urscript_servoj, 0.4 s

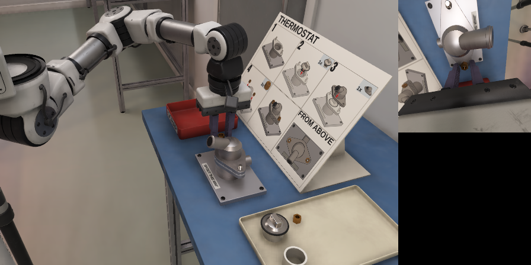R joints -40 100 76 118 74 98 21, 624 -143 83, -1 0 -100, -98 21 1, 24. Torso joints 559. Camera 231 -688 568, 42 69 -58, 86 -52 0
servoj([-0.6980, 1.7417, 1.3236, 2.0627, 1.2950, 1.7083, 0.3752])
rq_move(198)
set_torso([0.559])

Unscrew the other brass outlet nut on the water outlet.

servoj([-0.6984, 1.7428, 1.3240, 2.0630, 1.2944, 1.7073, 0.3667])
rq_move(226)
